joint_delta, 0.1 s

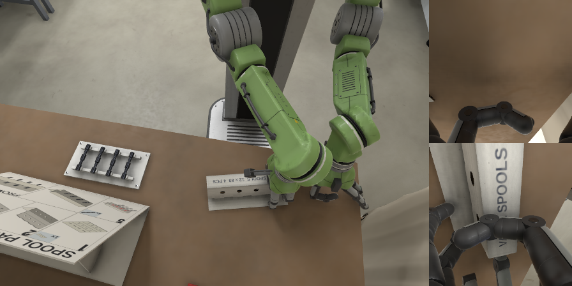R joints -24 12 51 32 138 131 -30, 493 15 33, -19 1 -98, -97 -14 19, 20, tips 19 -61 146, 18 -25 94, -18 21 148, -18 -36 147. L joints -10 -21 61 57 145 97 66, 526 141 -1, 28 4 -96, 7 100 6, 126, tips 18 99 131, 18 -112 119, -18 22 97, -18 103 128. Torso joints 738. Base. Camera 730 -121 692, -45 -4 -89, -7 100 -1

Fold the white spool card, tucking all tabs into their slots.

R502512487495505493503499t500501500i500501501m500495499r500505499 L475506485487455486530500t500500500i500516516m500500500r500500500 T499 B500500500
